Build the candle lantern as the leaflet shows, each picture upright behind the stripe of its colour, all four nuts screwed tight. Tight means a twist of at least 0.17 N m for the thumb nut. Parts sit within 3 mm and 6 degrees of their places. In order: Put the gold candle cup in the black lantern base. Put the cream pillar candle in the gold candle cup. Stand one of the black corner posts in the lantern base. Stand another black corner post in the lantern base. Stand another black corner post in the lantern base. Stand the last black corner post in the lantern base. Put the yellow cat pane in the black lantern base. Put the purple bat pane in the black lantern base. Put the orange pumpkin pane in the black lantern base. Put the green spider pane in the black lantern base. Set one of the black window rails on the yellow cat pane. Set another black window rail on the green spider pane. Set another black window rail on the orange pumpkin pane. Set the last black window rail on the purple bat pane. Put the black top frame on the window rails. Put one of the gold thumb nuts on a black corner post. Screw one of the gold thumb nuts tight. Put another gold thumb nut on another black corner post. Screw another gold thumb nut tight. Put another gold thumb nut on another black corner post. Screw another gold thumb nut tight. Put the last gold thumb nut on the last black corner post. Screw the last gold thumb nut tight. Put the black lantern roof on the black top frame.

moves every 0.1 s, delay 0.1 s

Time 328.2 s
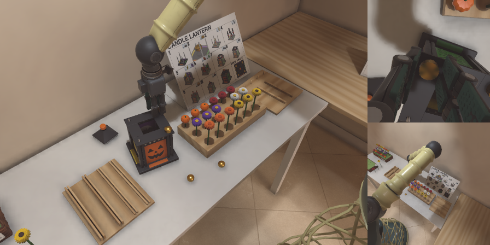C546 R473675436500600500565500424033e555537473

R500500500500450500500
R500499499500450500500
R501499499500450500500
R500499499500450500500
R500500500500450500500
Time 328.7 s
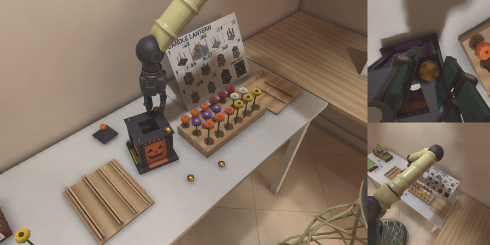C546 R473675436500600500600500508033e557541476

R500500500500450500500
R500500499500450500500
R501500499500450500500
R501499499500450500500
R500499500500450500500
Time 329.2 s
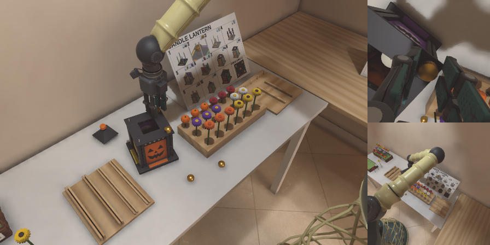C546 R473675436500600500552500586033e559544478

R500500500500449500500
R500500499500450500500e505512505
R500500499500455500479
R501500500500488500500
R500499499500527500500
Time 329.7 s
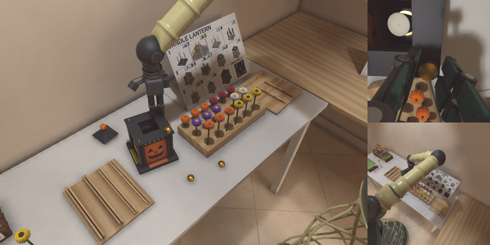C546 R473675436500600500482500598022e561547480

R499499500500546500500
R499499500500550500500
R500499500501551500500
R500499501501551500500
R500499501500551500500
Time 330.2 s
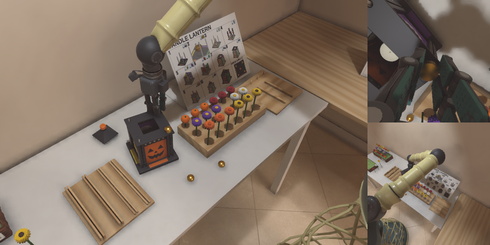C546 R473675436500600500567500574021e560545478

R500499501500551500500e495490495
R499499501500551500500
R499499500500551500500
R500499500500550500500
R500498501500551500500
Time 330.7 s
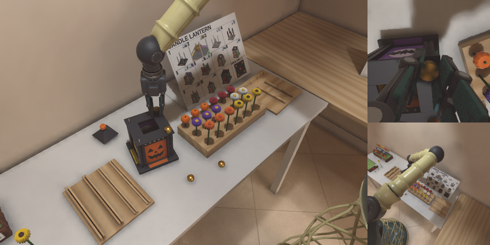C546 R473675436500600500599500488021e557541476

R500498501500551500500
R500498500500550500500
R500499500500550499500
R500499500500551499500
R500498500500552500500
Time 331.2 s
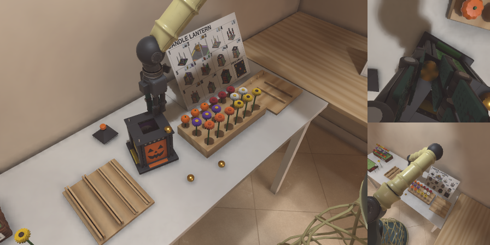C546 R473675436500600500548500412021e555537474

R500498500500553500500
R500498500500552499500
R500498500500552499500
R500498500500553500500
R499498500501553500500
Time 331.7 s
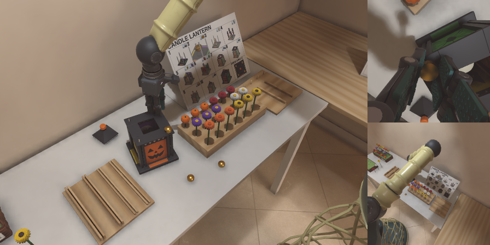C546 R473675436500600500452500412021e552532470

R500498500500552500500e489486487
R499498500500553500500
R499498500501554500500
R499498500501554500500
R499498500500555499500
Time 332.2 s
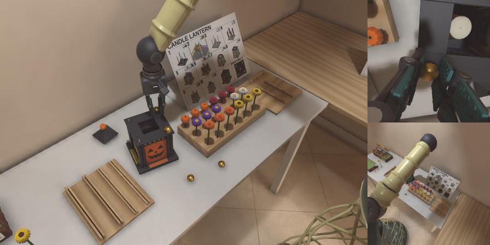C546 R473675436500600500400500495021e546525462

R499498501500550499500
R499498501501530500500
R499498501501510500500
hold
hold
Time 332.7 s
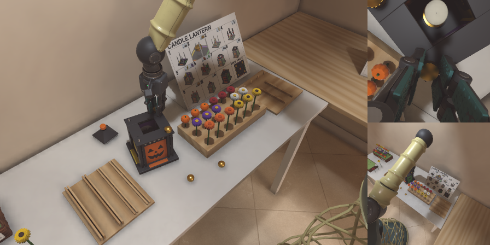C546 R473675436500600500409500541021e542521457

R499498500501476500514
R500498500501453500511
R500498500500446500500
R501500500500446500500e511514515
R500500500500447500500
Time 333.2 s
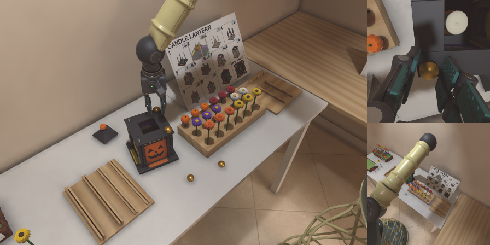C546 R473675436500600500405500468033e548527464

R500500499500447500500
R500500499500447500500
R500500499500448500500
R500500499500448500500
R501500499500448500500e512516513
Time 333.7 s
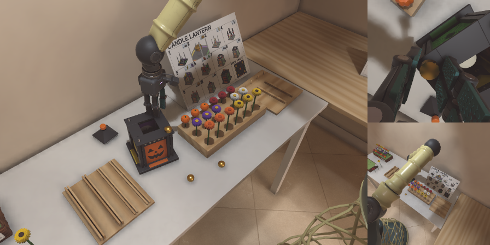C546 R473675436500600500475500403033e552534471

R500499499500448500500
R501499500500449500500
R500500499500450500500
R500500499500450500500
R500499499500450500500
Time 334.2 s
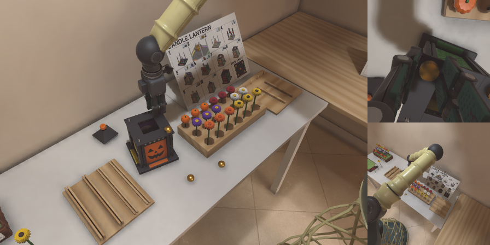C546 R473675436500600500566500425033e556540475

R500499499499450500500
R500500500500450500500
R500500500500450500500
R500499499500450500500
R500499499500450500500
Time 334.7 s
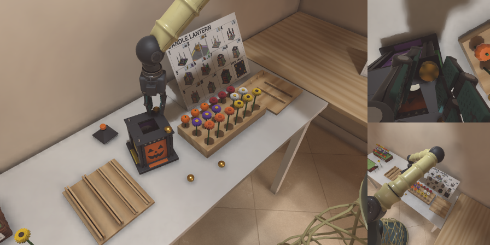C546 R473675436500600500599500510033e559543477

R500499499500450500500
R500500499500450500500
R500500500500450500500
R500499500500450500500
R500499499500450500500
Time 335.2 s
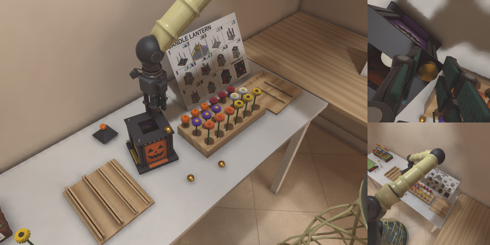C546 R473675436500600500550500587033e560546479

R500500499500450500500
R500500499500450500500e505512505
R500500500500457500479
R501500500500492500500
R501500499500529500500
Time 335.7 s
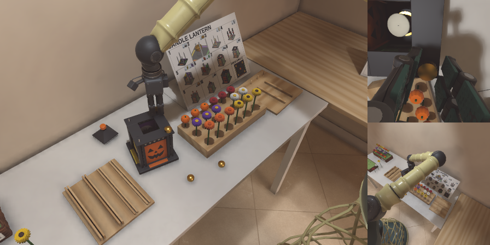C546 R473675436500600500483500599022e562549480

R500499500501547500500
R500499500501551500500
R500499500500551500500
R500499499500551500500
R500499499500550500500
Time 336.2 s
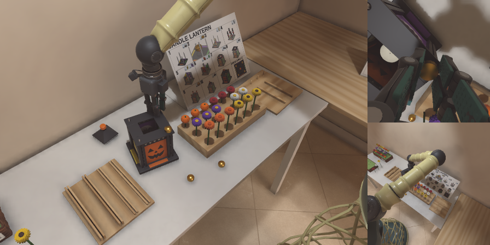C546 R473675436500600500569500572022e561547479

R500499499500550500500
R500499500500550500500
R500499499500550500500e499498499
R500499499500550500500
R500499499500551500500e485478486
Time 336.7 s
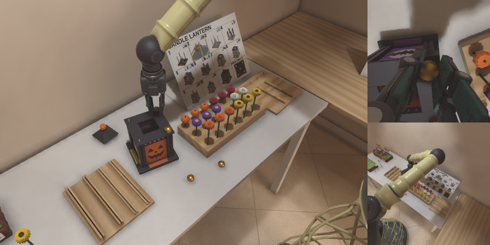C546 R473675436500600500599500486022e560545478

R499499499500552500500
R499499499501553499500e489481488
R499499500501553499500
R499499499500552500500
R499499500501552501500
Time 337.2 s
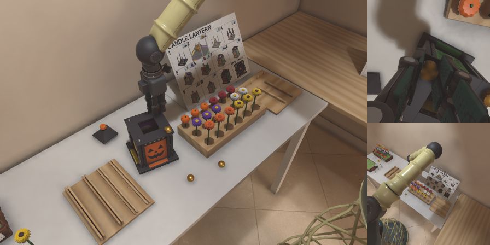C546 R473675436500600500542499409022e554535472

R499499500501553500500
R499499500501553500500
R499499500501552500500
R499499500501553500500
R500499500501553500500e489484486
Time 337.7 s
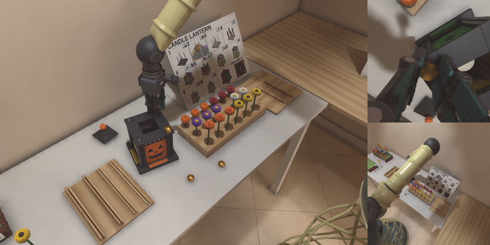C546 R473675436500600499447499415022e550530467

R500499500501552500500
R500498500501552500500
R500498500501554500500e486483480
R500498500501555499500
R500499500501555499500e483482476
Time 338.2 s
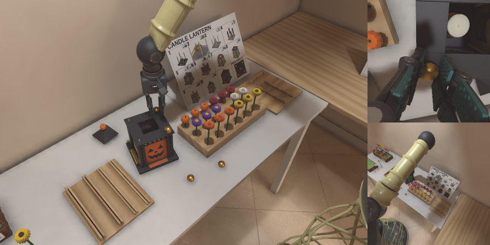C546 R473675436500600500400500501022e543522458

R500499501501534499514
R500499501500490499511
R500499501500457500500
R501500501500446500500
R500500498501445500500e511514515
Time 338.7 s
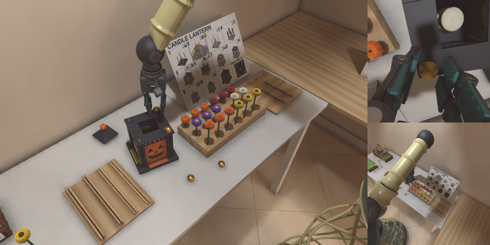C546 R473675437500600499402500479033e545524461

R500500498501446500500
R500499498500447500500
R501499500500448500500
R501500501500448500500
R500500500500448500500
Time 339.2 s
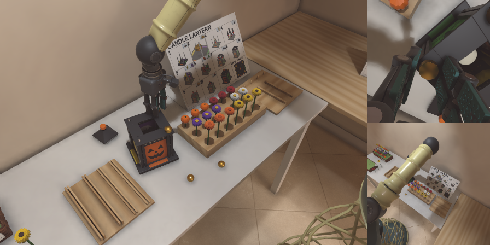C546 R473675436500600500466500406033e551531469

R499500498500447500500
R500500498500447500500
R500499499500448500500e510514511
R500499500500449500500
R501501500499450500500
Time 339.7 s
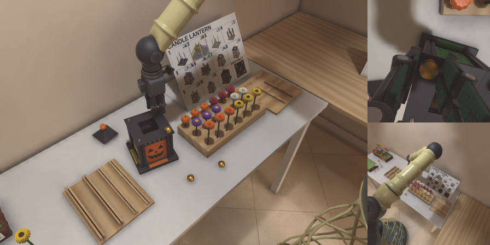C546 R473675436500600500560500420033e556538474

R500500500500450500500
R500499499500450500500
R500499498500450500500
R501500499500450500500
R500499500500450500500
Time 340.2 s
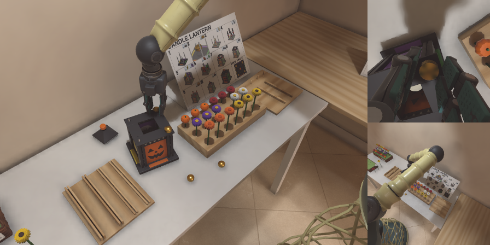C546 R473675436500600500600500503033e558542477

R500500500500450500500
R500500498500450500500
R500500498500450500500
R500499499500450500500
R500499500500450500500
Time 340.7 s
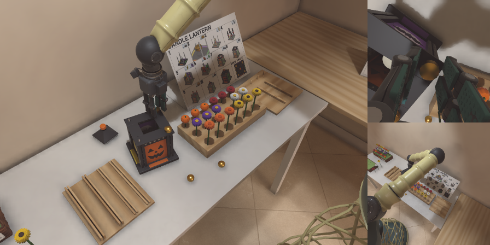C546 R473675436500600500556500583033e560545478

R500499500500450500500
R500500500500450500500e504509504
R501500500500450500500
R501500500500463500500
R500500499500484500500
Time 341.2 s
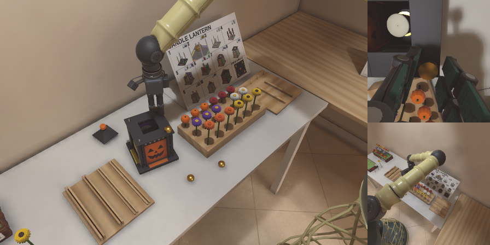C546 R473675436500600500472500596033e561548480

hold
hold
R500499499500503501479
R500499499500521501500
R501499500500540500500e500500500
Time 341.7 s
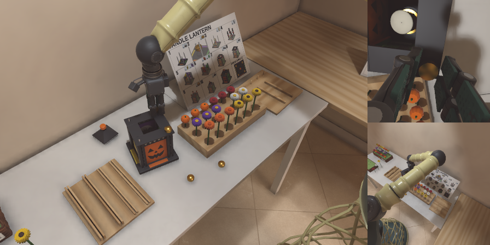C546 R473675436500600500482500598022e561548480

R500499500500549499500
R500499500500550500500
R500499500500550500500
R500499500500550500500
R500499500500550500500
